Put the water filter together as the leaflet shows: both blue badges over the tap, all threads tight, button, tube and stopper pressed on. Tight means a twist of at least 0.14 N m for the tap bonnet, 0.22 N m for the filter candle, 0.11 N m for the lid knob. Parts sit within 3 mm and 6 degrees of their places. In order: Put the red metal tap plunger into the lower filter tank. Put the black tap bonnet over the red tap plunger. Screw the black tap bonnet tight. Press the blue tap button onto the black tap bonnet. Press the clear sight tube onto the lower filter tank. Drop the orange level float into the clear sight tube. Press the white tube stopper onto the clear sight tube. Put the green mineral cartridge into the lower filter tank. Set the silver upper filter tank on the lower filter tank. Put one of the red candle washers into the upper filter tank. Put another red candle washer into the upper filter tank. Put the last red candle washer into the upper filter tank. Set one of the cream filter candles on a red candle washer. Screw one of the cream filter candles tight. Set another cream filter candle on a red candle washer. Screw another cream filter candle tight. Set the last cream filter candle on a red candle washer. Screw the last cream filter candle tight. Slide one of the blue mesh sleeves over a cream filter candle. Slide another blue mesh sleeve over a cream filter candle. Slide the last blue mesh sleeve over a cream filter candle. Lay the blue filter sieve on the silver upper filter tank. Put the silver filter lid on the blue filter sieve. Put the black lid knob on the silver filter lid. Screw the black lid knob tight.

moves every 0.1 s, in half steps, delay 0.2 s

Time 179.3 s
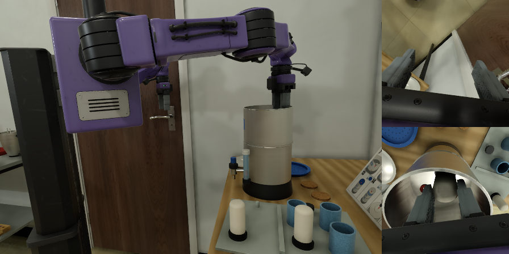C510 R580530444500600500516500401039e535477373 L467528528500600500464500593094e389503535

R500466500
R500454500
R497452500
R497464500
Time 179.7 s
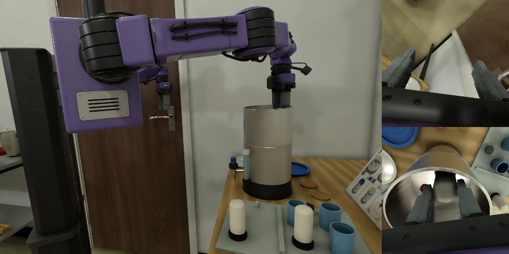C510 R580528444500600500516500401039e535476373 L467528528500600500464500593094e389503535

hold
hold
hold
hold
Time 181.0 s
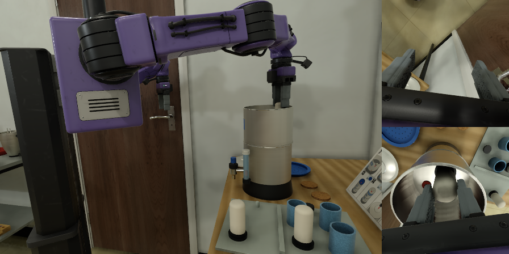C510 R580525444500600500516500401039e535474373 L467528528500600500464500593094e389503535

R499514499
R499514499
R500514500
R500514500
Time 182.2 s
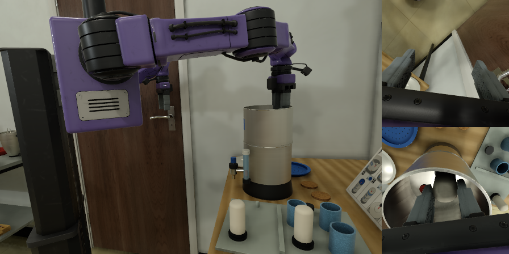C510 R580530443501600500516500401039e535477372 L467528528500600500464500593094e389503535

hold
hold
hold
hold
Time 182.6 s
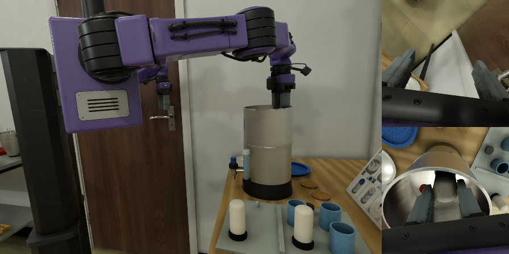C510 R580530443500600500516500401039e535477373 L467528528500600500464500593094e389503535

hold
R500482500
R500468500
R500454500
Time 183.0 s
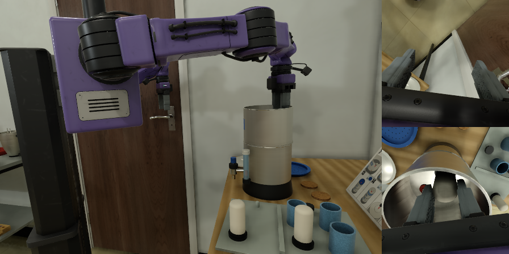C510 R580530443500600500516500401039e535477372 L467528528500600500464500593094e389503535

R499454499
R499464499
hold
R500490500
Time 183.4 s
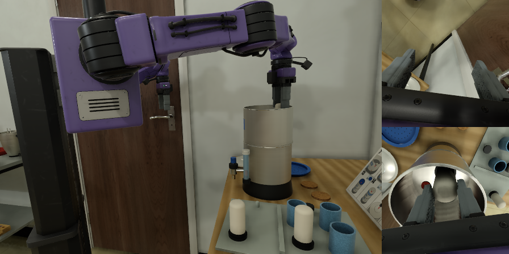C510 R580524443500600500516500401039e535474373 L467528528500600500464500593094e389503535

hold
hold
hold
hold
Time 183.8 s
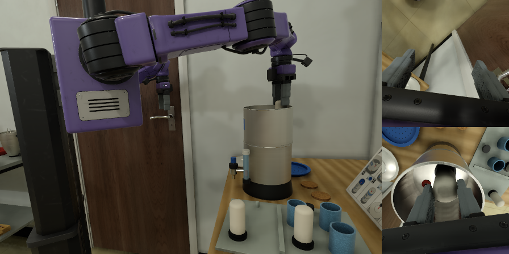C510 R580523443500600500516500401039e534473373 L467528528500600500464500593094e389503535

R500504500
R499508501
R499514501
R499514501
R499514501
R499514501
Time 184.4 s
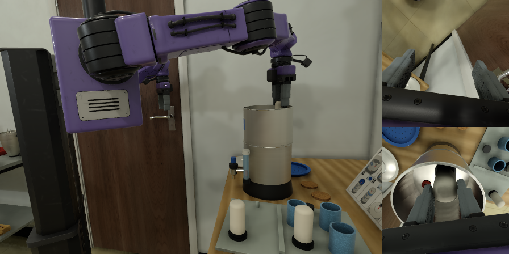C510 R580524444500600500516500401039e535474373 L467528528500600500464500593094e389503535

R499514501
R499514501
R499514501
R500514500
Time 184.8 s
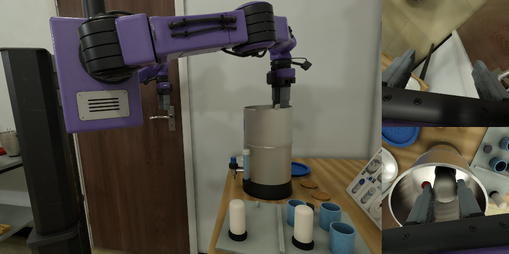C510 R580526444500600500516500401039e535475373 L467528528500600500464500593094e389503535

R499514499
R499514499
R499512499
R500512500
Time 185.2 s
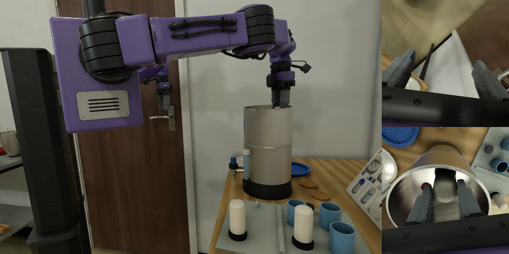C510 R580529444500600500516500401039e535476373 L467528528500600500464500593094e389503535

R500512500
R500512500
R500514500
R499512499
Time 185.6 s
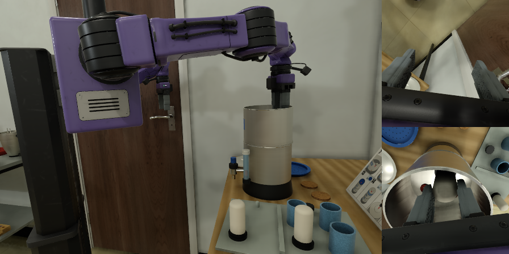C510 R580531444500600500516500401039e535477373 L467528528500600500464500593094e389503535

R499510499
hold
hold
hold
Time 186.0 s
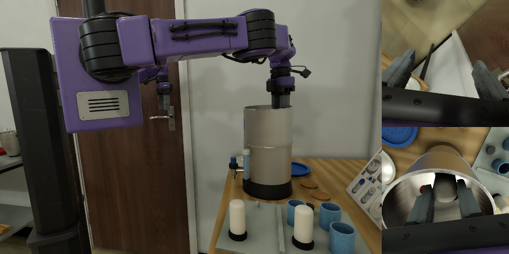C510 R580532444500600500516500401039e535478373 L467528528500600500464500593094e389503535

R500500500500520500500
R500500500500542500500
R500500500500568500500
R500500500500584500500
R501502501500594500500
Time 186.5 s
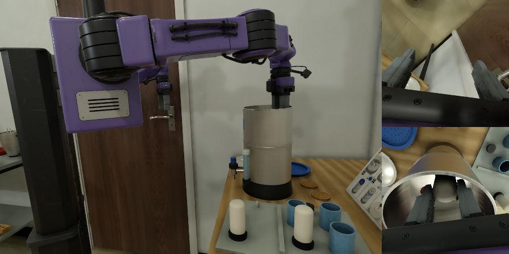C510 R580532444500600500505500400039e535479373 L467528528500600500464500593094e389503535

R501502501500598500500
R501500501500592500500
R501500501500580500500
R501500501500556500500
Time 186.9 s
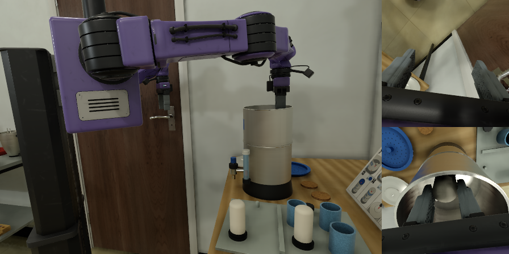C510 R580532444500600500458500409039e535480373 L467528528500600500464500593094e389503535

R501502501500532500514
R500502500500514500506
R500500500
R500490497
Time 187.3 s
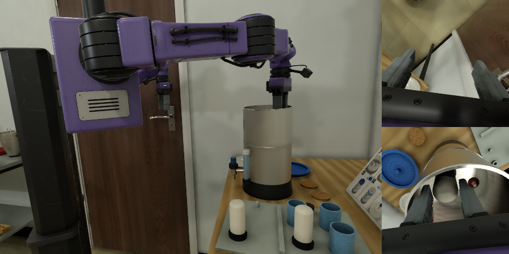C510 R580533444500600500433500425052e535480374 L467528528500600500464500593094e389503535

R500478497
R501470499
R501470499
R500478500
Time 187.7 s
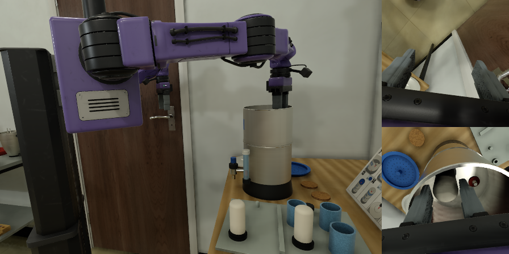C510 R580531444500600500432500426045e535479373 L467528528500600500464500593094e389503535

R500488500501494501493
R500496500501466501500
R501498499501432501500
R501500499500392500500
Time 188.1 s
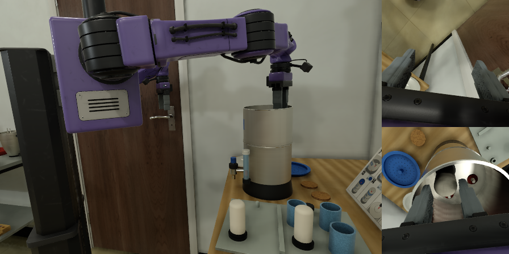C510 R580528444500600500433500425038e535478374 L467528528500600500464500593094e389503535

R500498500500364500500
R499500499500346500500
R500500500500340500500
R500500500500338500500
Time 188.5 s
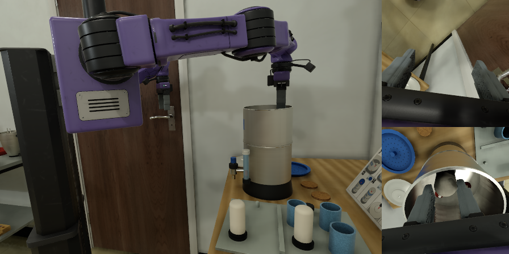C510 R580528444500600500481500402038e535476374 L467528528500600500464500593094e389503535

R500498500500336500500
R500500500500336500500
R500500500500336500500
R500500500500336500500e499496499
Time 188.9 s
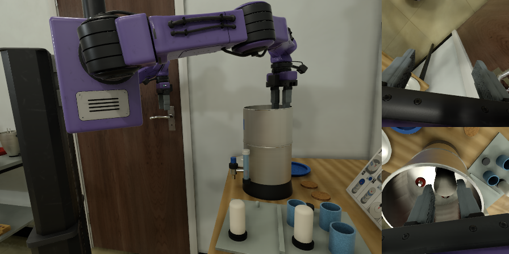C510 R580528444500600500561500421038e534474374 L467528528500600500464500593094e389503535

R499500499500336500500
R501500499500336500500
R501500499500336500500
R501498499500336500500
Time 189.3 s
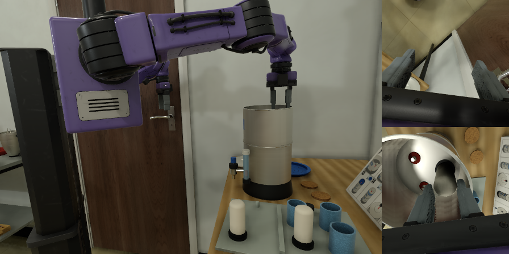C510 R580528444500600500600500494038e534473374 L467528528500600500464500593094e389503535

R500498500500336500500
R500498500500336500500
R499500499500338500492
R499500499500350500500
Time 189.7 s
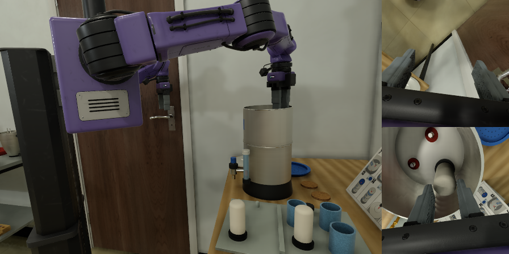C510 R580528444501600500570500572038e534471374 L467528528500600500464500593094e389503535

R500502500500370500500
R500508500499410501500
R500514500499448501500
R500516500
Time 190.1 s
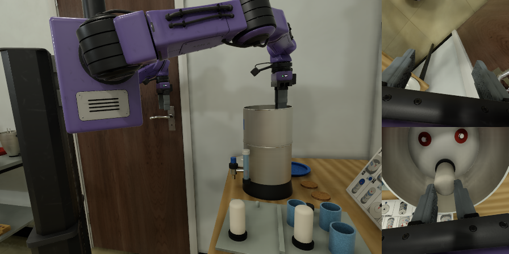C510 R580528444501600500500500600030e534470374 L467528528500600500464500593094e389503535

R500516500500498500500
R500514500500532500500
R500514500500568500500
R501512499500608500500
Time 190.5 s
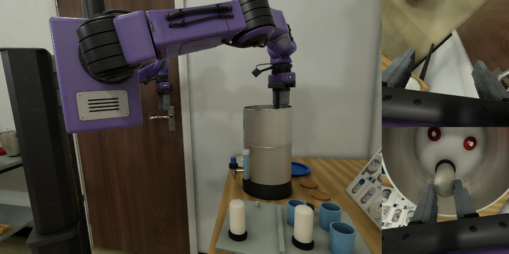C510 R580529444500600500485500599029e534470374 L466528528500600500464500593094e389503535

R501512499499636501497
R501512499499654501496
R501512499500662503508e504522499
R501514499500666500500e504522496
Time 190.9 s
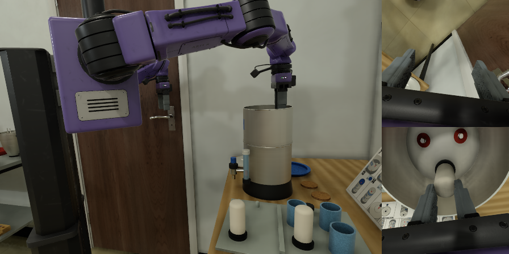C510 R580529444501600500536500593029e534471374 L466528528500600500464500593094e389503535

R501514499500666500500
R504502499500470500500
hold
R504502499499390501500
